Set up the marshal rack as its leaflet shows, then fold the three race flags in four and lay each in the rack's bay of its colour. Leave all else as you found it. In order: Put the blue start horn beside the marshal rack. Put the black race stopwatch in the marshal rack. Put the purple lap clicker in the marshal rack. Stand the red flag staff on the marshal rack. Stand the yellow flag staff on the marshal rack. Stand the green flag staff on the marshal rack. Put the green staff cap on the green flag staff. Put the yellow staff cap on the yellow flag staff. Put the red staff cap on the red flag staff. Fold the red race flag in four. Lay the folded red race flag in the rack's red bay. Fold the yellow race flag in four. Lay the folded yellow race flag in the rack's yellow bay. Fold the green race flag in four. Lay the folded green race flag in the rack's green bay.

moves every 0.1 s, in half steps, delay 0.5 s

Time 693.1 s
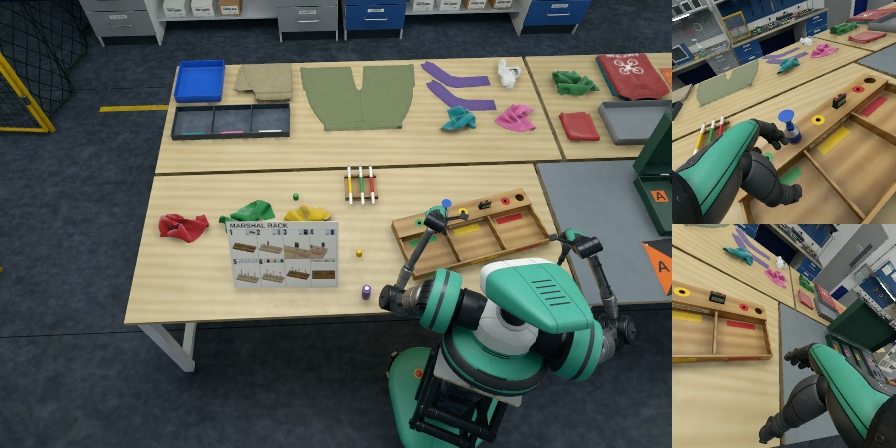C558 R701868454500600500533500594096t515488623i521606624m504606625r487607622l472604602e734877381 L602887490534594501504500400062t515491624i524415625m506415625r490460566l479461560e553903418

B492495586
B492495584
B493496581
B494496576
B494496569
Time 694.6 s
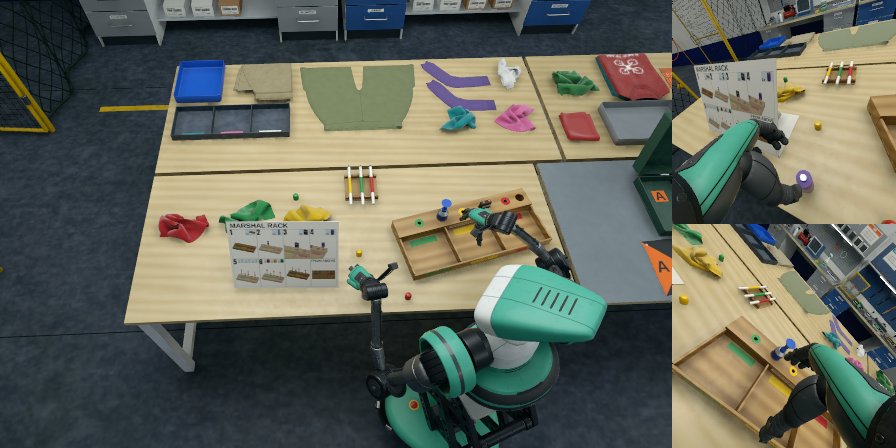C558 R623868473500600500460500592096t515488623i521606624m504606625r487607622l472604602e696877442 L526887431524594524571500430062t515491624i524415625m506415625r490460566l479461560e540903344

L502530503t500499500i500501500
L505548507m500501500
L504558509m500500501
L504564509t501495500i500502500m500502500r500500499l500500499
L506564508500502500500t500499500r500500501l501500500
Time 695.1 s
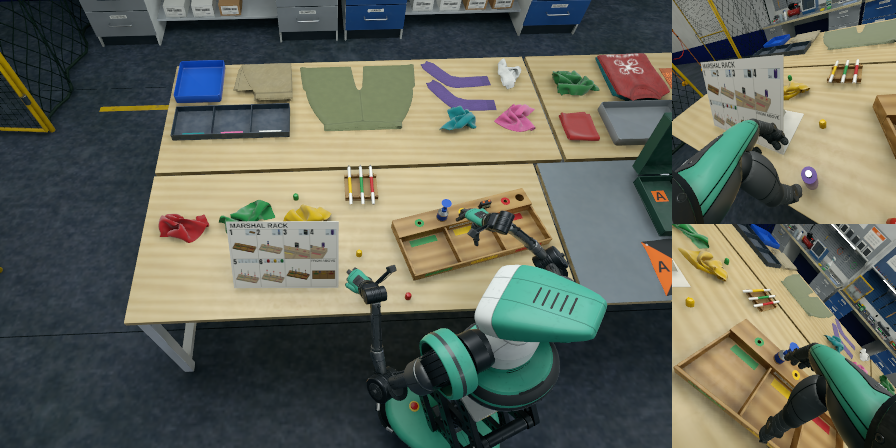C558 R621868472500600500459500591096t515488623i521606624m504606625r487607622l472604602e694877444 L525887429523594525572500431062t515491624i524415625m506415625r490460566l479461560e540903342

L507564510t500496500i500502500m500503499r500499500
L507562510t500501500m500502500r500500501l500500501
L508552511
L510542510t500501500m500500501
L509532509i500501500m500501500
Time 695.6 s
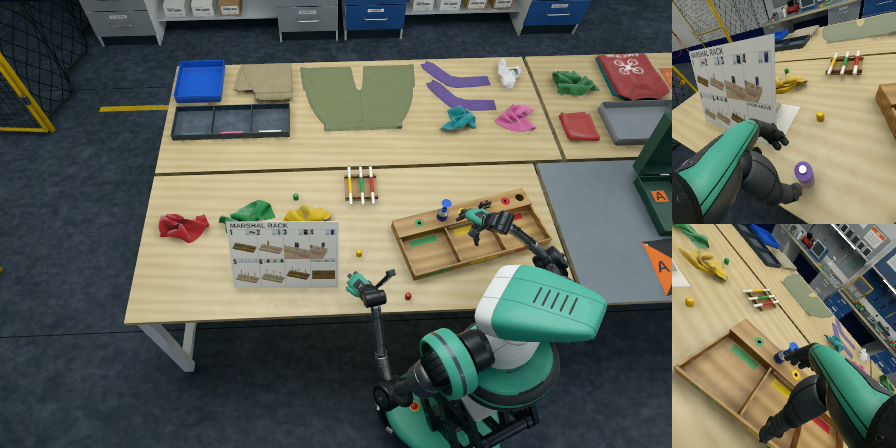C558 R621868472500600500459500591096t515488623i521606624m504606625r487607622l472604602e694877444 L526900431524594524572500431058t515489625i524417625m506416625r490460565l478461559e545905336

L508526504t500499500
L504514502
hold
hold
hold
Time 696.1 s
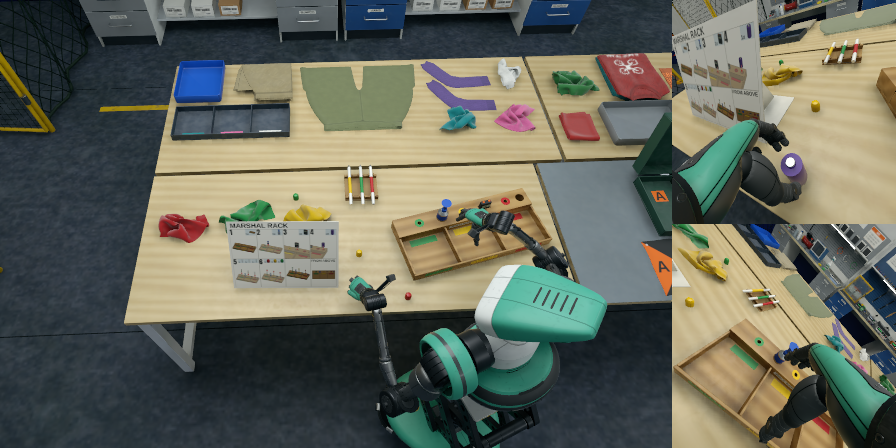C558 R621868472500600500459500591096t515488623i521606624m504606625r487607622l472604602e694877444 L528914434524594524572500430056t515488625i524418625m506418626r490460566l478461560e550907331

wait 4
Lt500495500i500505500m500505500
hold
Li500505500m500505500
Lt500496500i500505500m500505500
Lt500496500i500505500m500505500
Lt500496500i500505500m500505500
Lt500496500i500505500m500505500
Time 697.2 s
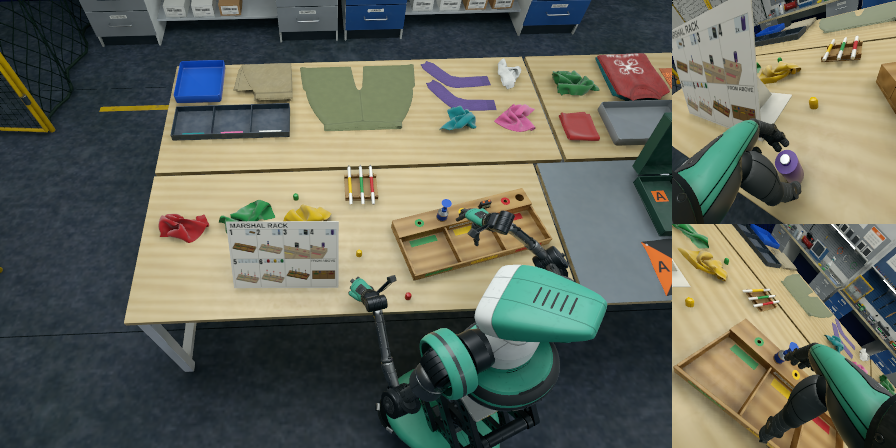C558 R621868472500600500459500591096t515488623i521606624m504606625r487607622l472604602e694877444 L529916434524594524572500430052t515487625i524420625m506420625r490460566l478461560e552907330

Lt500495500i500505500m500505500
Lt500495500i500505500m500505500
Lt500499500i500501500m500501500
Lt500493498i500503499m500503499r500500499l501500499
Lt501486496i499506498m500505497r500500497l501500497
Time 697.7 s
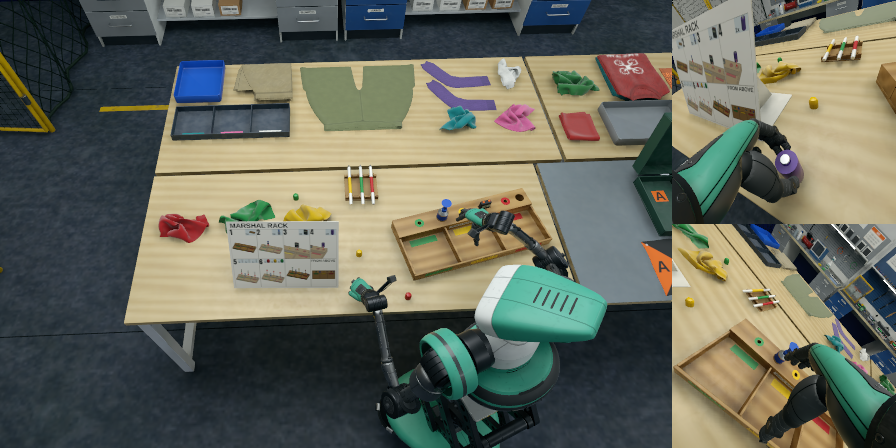C558 R621868472500600500459500591096t515488623i521606624m504606625r487607622l472604602e694877444 L529916434524594524572500430037t515480625i524428625m506428625r490460566l478461560e552907330

Lt501481495i499508498m500508497
Lr500500497l501500497
Li499509498m500509497r500500497l501500497
Lr500500497
Lr500500497l500500498
Lt502483496r500500497l500500498
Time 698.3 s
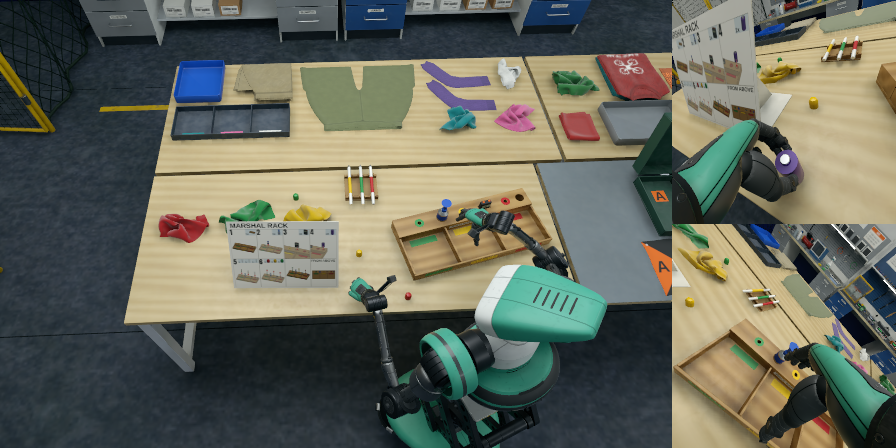C558 R621868472500600500459500591096t515488623i521606624m504606625r487607622l472604602e694877444 L529917434524594524572500430031t515477624i524432625m506432625r490460565l479461559e552907330

hold
L499496498r500499497l500499498
L499482498
L502462499
L502440499
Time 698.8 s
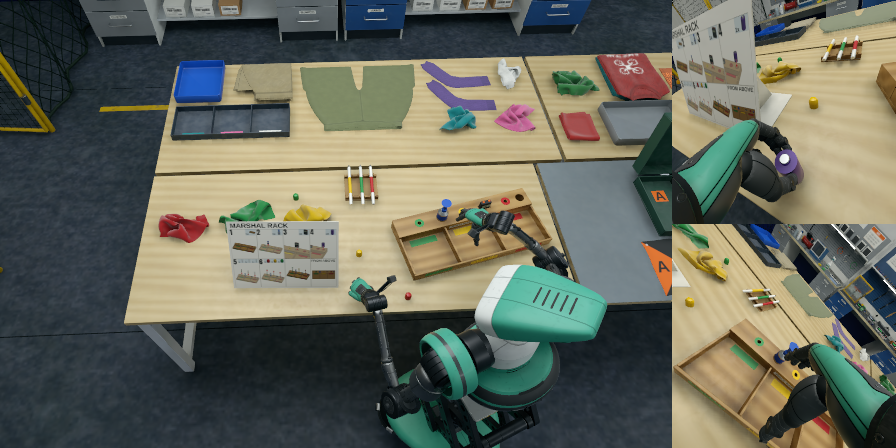C558 R621868472500600500459500591096t515488623i521606624m504606625r487607622l472604602e694877444 L529917434524594524572500430030t515476624i524432625m506432625r490460560l479461554e552907330

L500426500t503483496r500499499l500499499
L501420502
L502422503
L501432502r499498499l500499499
L498444501
L498456501
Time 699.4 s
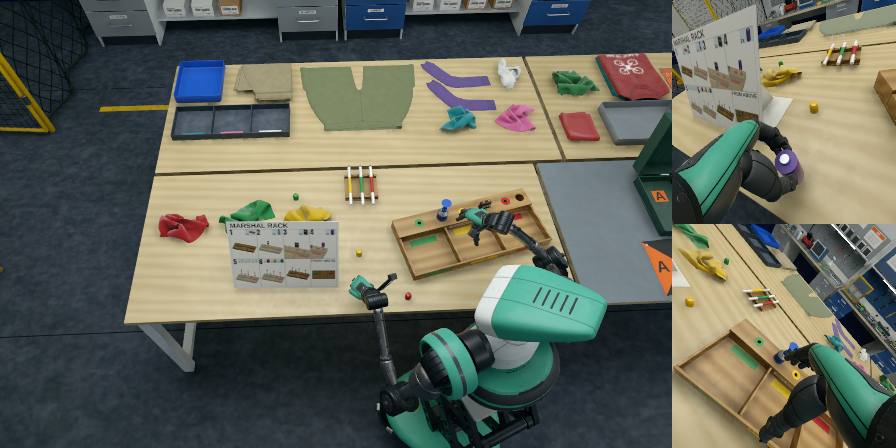C558 R621868472500600500459500591096t515488623i521606624m504606625r487607622l472604602e694877444 L529910434524594524572500430030t515476624i524432625m506432625r490459557l479460552e550907332

L500464500
L502478499
hold
hold
hold
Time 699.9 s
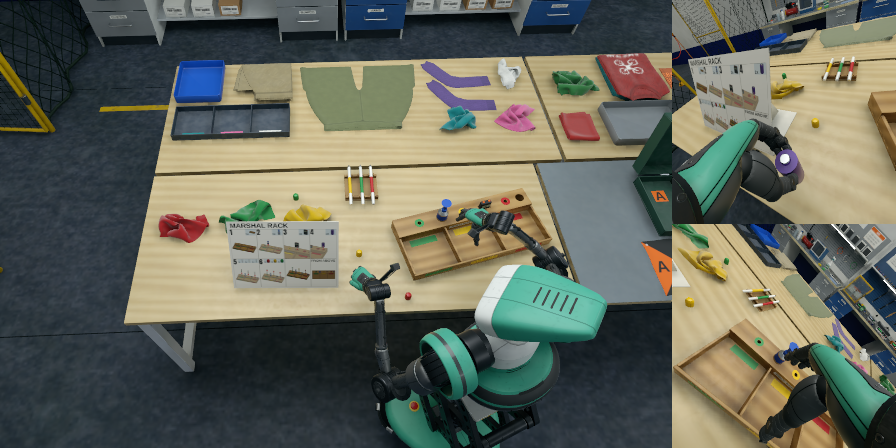C558 R621868472500600500459500591096t515488623i521606624m504606625r487607622l472604602e694877444 L529892434524594524572500430030t516477624i524432625m506432625r490457556l478458551e543904343

B500500498
B501499492
B502498482
B503497472
B503497462
B504496453
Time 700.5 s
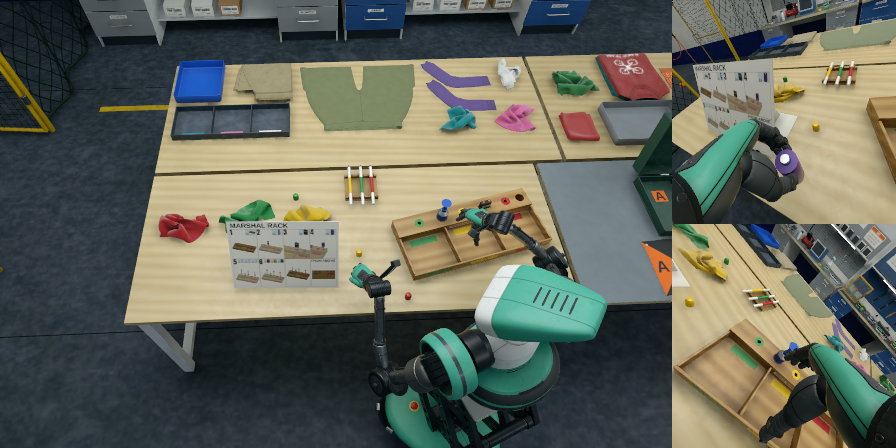C558 R621868472500600500459500591096t515488623i521606624m504606625r487607622l472604602e694877444 L529887434524594524572500430030t516477624i524432625m506432625r490457556l478458550e542903346

B505495445
B505494437
B506493430
B506493424
B507492420
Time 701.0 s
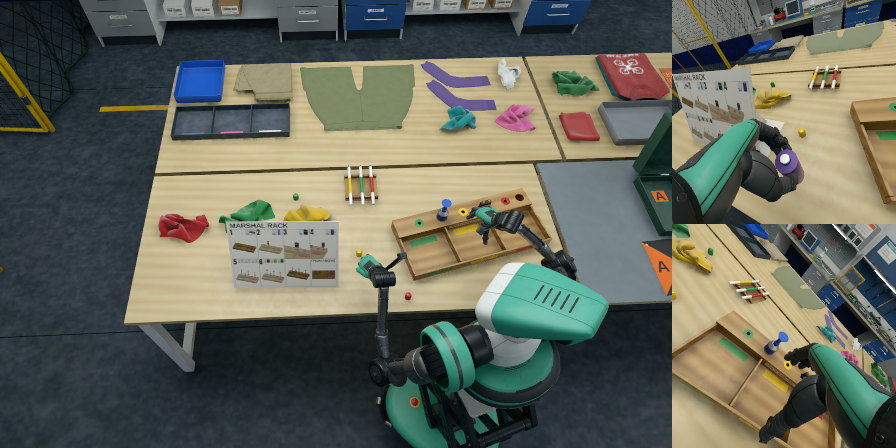C558 R633868474500600500467500594096t515488623i521606624m504606625r487607622l472604602e701877440 L537888445526594522565500424030t516477624i524432625m506432625r490457556l478458550e542903354

B507492416
B508492414
B507492412
B507491413
B507491414
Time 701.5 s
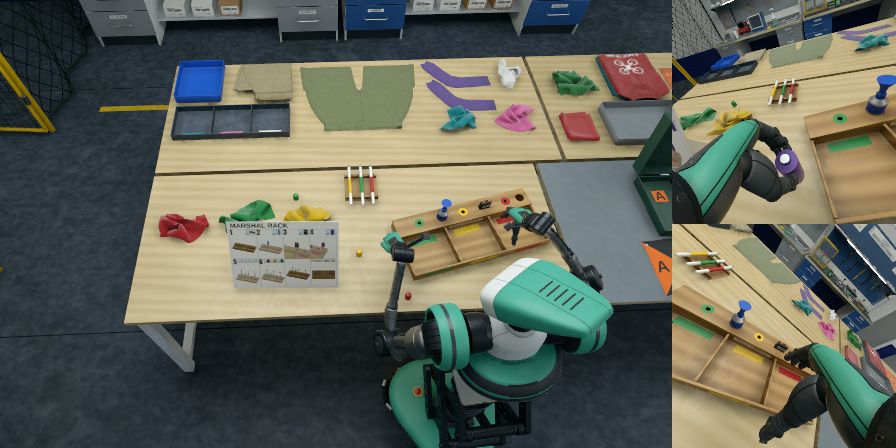C558 R664868474500600500490500600096t515488623i521606624m504606625r487607622l472604602e721877426 L564888468530594515545500411029t516477624i524432625m506432625r490457556l478458550e546903378

B507492417
B507493420
B506493425
L498498500500500498500 B506493431
B505494438
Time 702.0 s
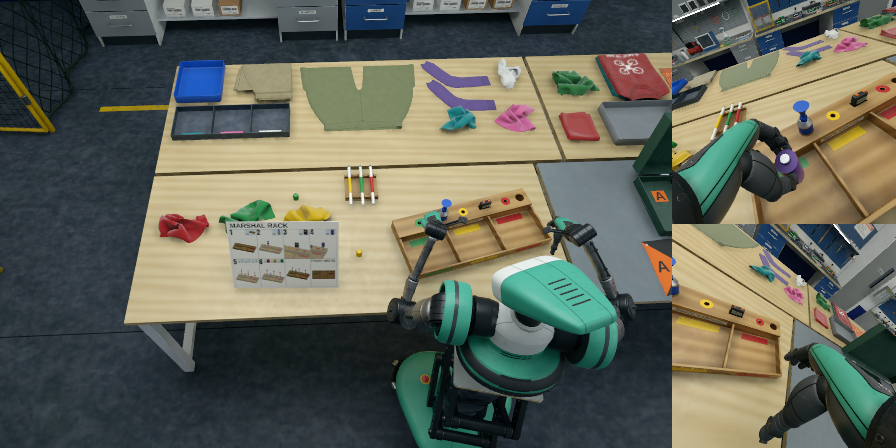C558 R701868463500600500521500598096t515488623i521606624m504606625r487607622l472604602e741877400 L604888487534594505516500401029t516477624i524432625m506432625r490457556l478458550e560903406

L500498498 B505495446
B504496454
B503497464
B502498473
B502498483
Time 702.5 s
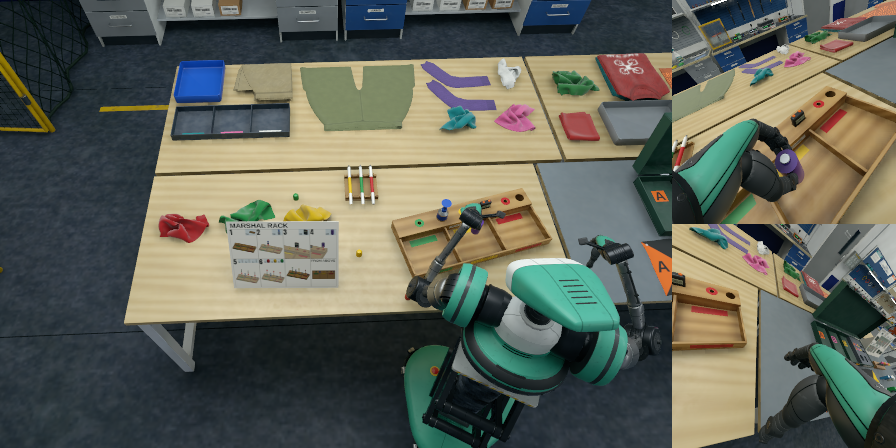C558 R730868444500600500546500589096t515488623i521606624m504606625r487607622l472604602e752877372 L643887493534594496490500401029t516476624i524432625m506432625r490457556l478458550e580903427

hold
hold
hold
hold
hold
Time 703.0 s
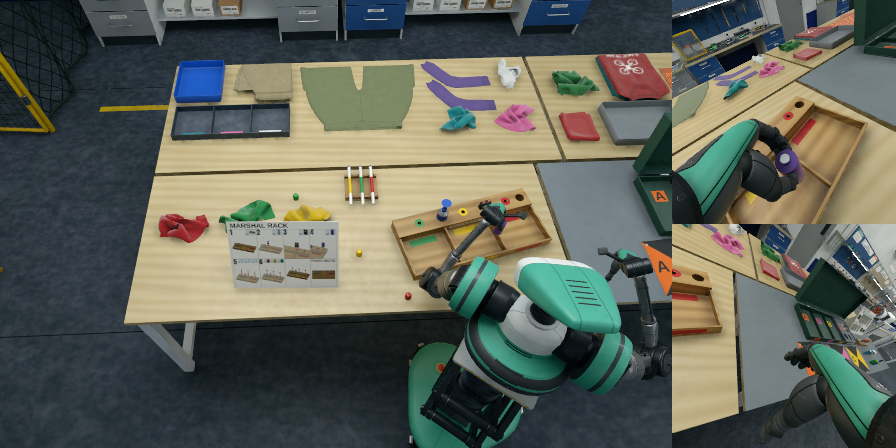C558 R743868432500600500557500582096t515488623i521606624m504606625r487607622l472604602e755877356 L663887492534594492476500403029t516476624i524432625m506432625r490457556l478458550e593903436

hold
L502500502
L514500517500498500500
L529502533500496500500
L545504550500492500500
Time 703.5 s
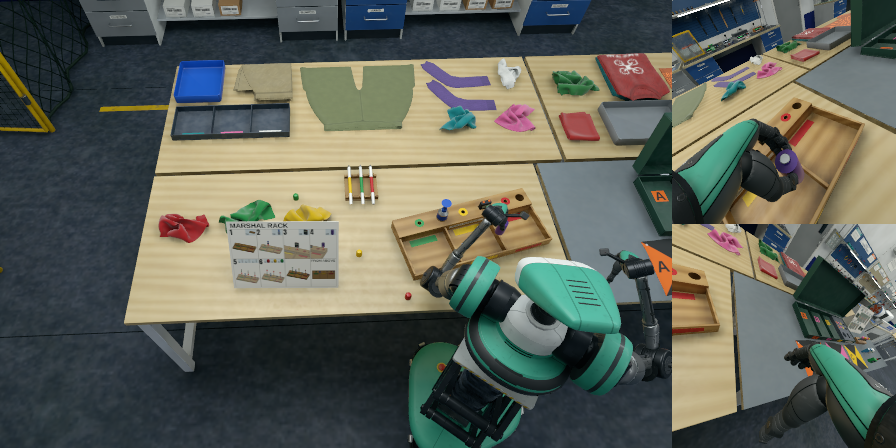C558 R743868432500600500558500581096t515488623i521606624m504606625r487607622l472604602e755877354 L664887492534594492476500403029t516476624i524432625m506432625r490457556l478458550e594903437

L554506561500490500500
L557506569500490500500
L557508573502490500500t501483496
L557508573502490500500
L559508571502490500500
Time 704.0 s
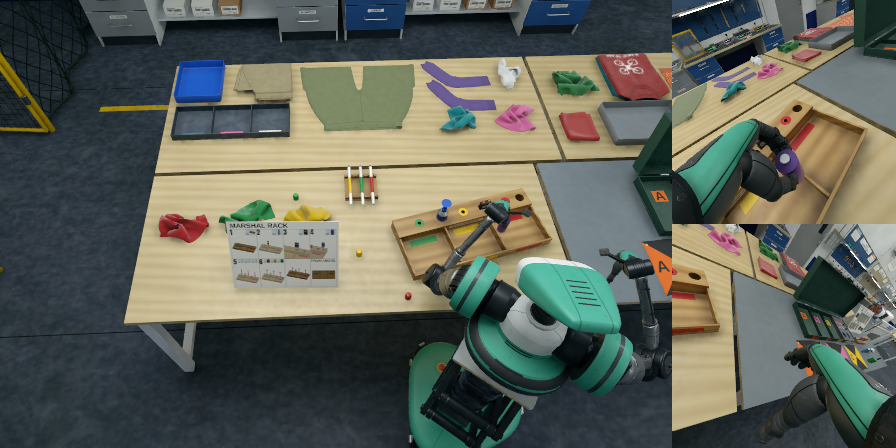C558 R743868432500600500558500582096t515488623i521606624m504606625r487607622l472604602e755877354 L668888497534594492477500403029t516476624i524432625m506432625r490457556l478458550e596903439

L561506569502490498500
L559508569502490498500
L557508569502490500500
L557508569502490500500
L553510571502490500500
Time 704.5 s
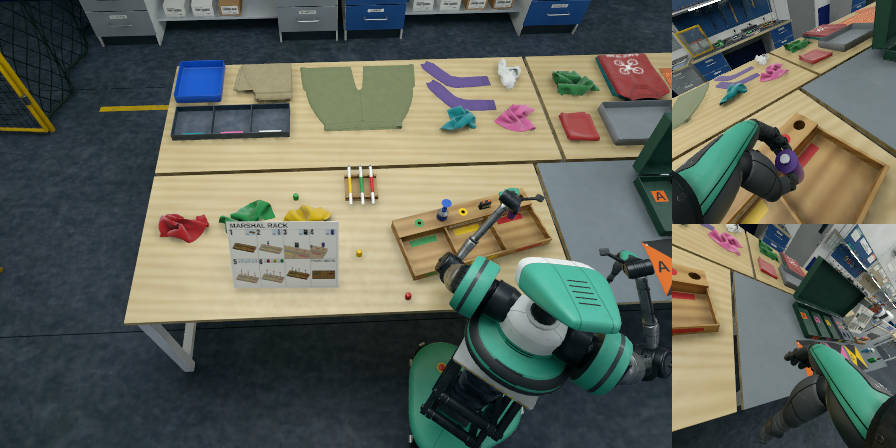C558 R743868432500600500558500582096t515488623i521606624m504606625r487607622l472604602e755877354 L682890515533594494486499401029t515476624i524433625m506432625r490457556l478458550e609897448

L543516570502492500500e533450531
L524520564e511454533
L503524556502496498500
L495528537
L497530516
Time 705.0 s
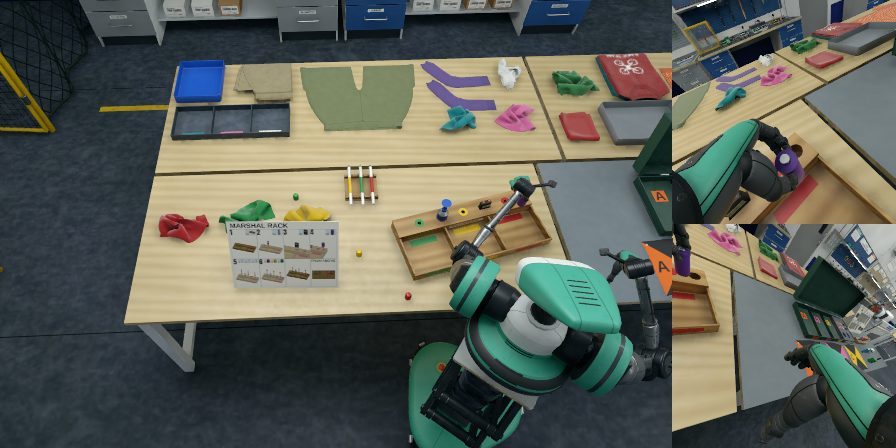C558 R743868432500600500558500581096t515488623i521606624m504606625r487607622l472604602e755877354 L697892532534594497493499400029t515476624i524433625m506432625r490457556l478458550e622888456

L500518504
hold
L498500500
hold
hold
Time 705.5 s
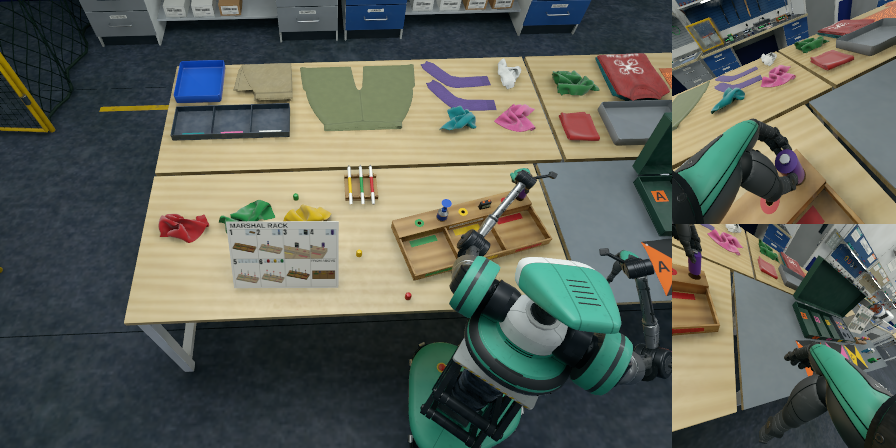C558 R743868432500600500558500582096t515488623i521606624m504606625r487607622l472604602e755877354 L701899546534594499497500400029t515476624i524433625m506432625r490457556l478458550e627878462

L500502500500500502500
L502504500
L502506500500500504500
L502506502502500504500
hold
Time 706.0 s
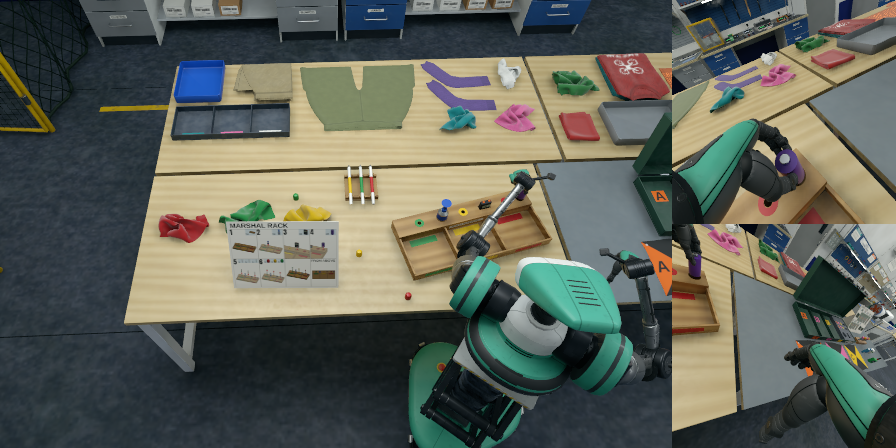C558 R743868432500600500558500582096t515488623i521606624m504606625r487607622l472604602e755877354 L701900546534594499497500400029t515476624i524433625m506432625r490457556l478458550e627879462

L502502500500500502500
L500502500500500502500
L500500500
hold
hold
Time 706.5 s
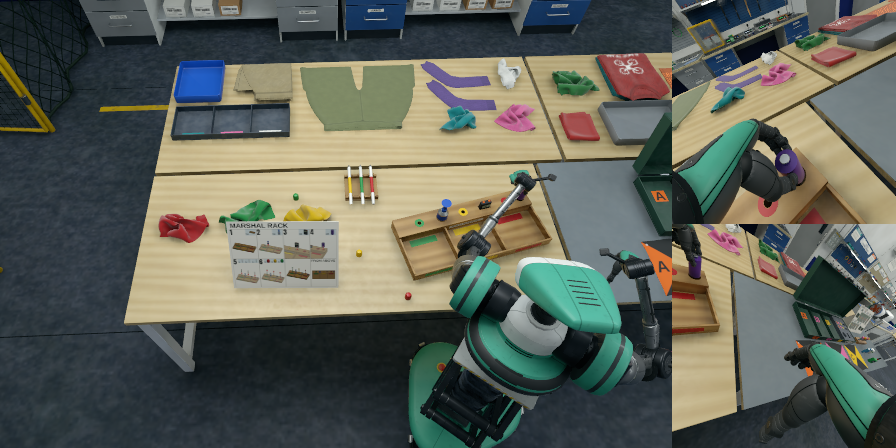C558 R743868432500600500558500582096t515488623i521606624m504606625r487607622l472604602e755877354 L701902546532595500497501400029t515476624i524433625m506432625r490457556l478458550e628878462

hold
L500502500
L500504500
L500508500
L500510500
L500514500
L500518500
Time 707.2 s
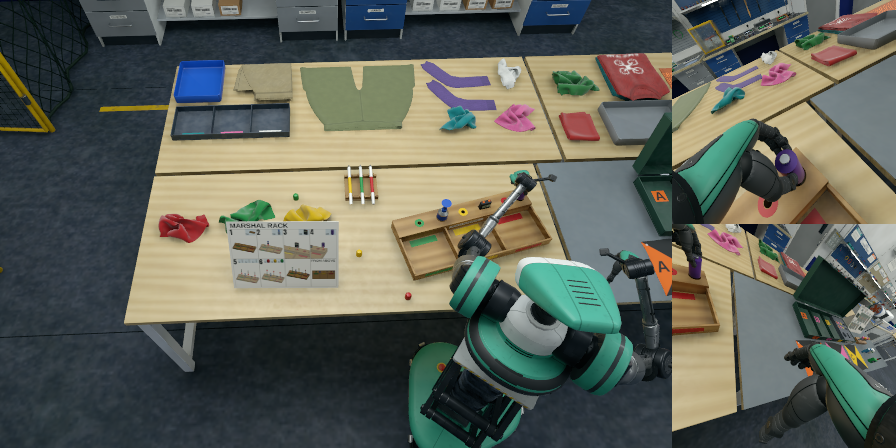C558 R743868432500600500558500582096t515488623i521606624m504606625r487607622l472604602e755877354 L702902546531595500497501400029t515476624i524433625m506432625r490457556l478458550e628878462

L500520500
L498522500
L498522500
L498522500
L500518500
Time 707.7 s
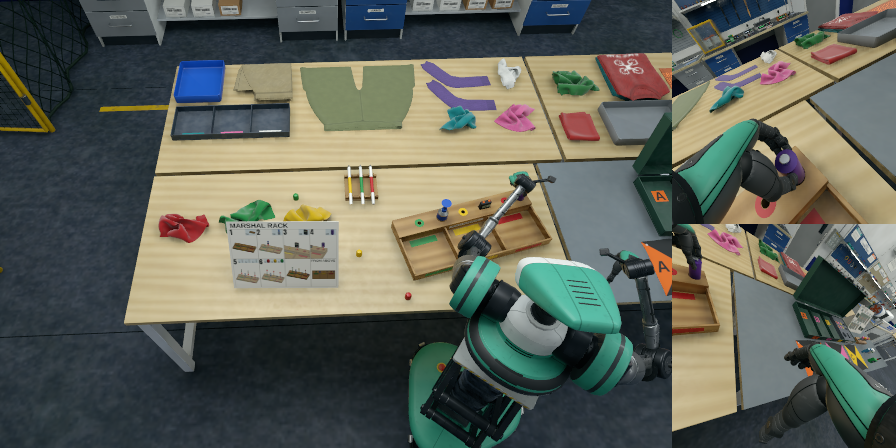C558 R743868432500600500558500582096t515488623i521606624m504606625r487607622l472604602e755877354 L702905547531595500497501400029t515476624i524433625m506432625r490457556l478458550e628879461

L500516500
L498512498
L498510498
hold
L500502500
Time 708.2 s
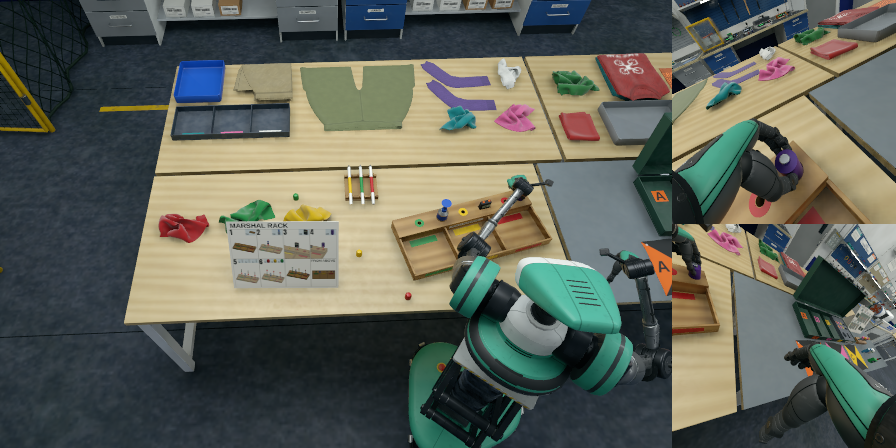C558 R743868432500600500558500582096t515488623i521606624m504606625r487607622l472604602e755877354 L702911547531595500497501400029t515476624i524433625m506432625r490457556l478458550e628880460

hold
hold
hold
L500500500t502484496i498509497
L500502500t502488497i499507498m500506498
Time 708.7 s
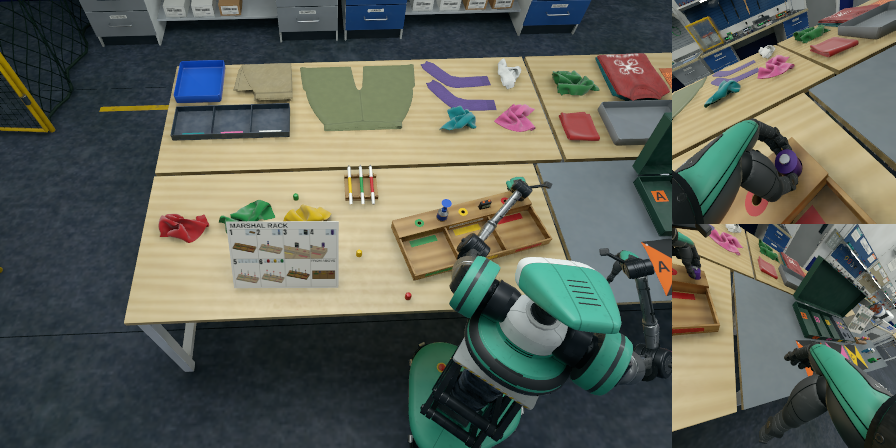C558 R743868432500600500558500582096t515488623i521606624m504606625r487607622l472604602e755877354 L701913546531595500497501400029t515476624i524433625m506432625r490457556l478458550e628881460

Lt501496499i500502499m500502499
Lt500501500i500499500m500499500
Li500498500m500498500
Lt500501500i500498500m500498500
Lt500502500i500498500m500498500
Lt500506500i500494500m500494500r500501501l500501501
Lt500505500i500494500r500501502l501503503
Lt500502500r500502506l500501504
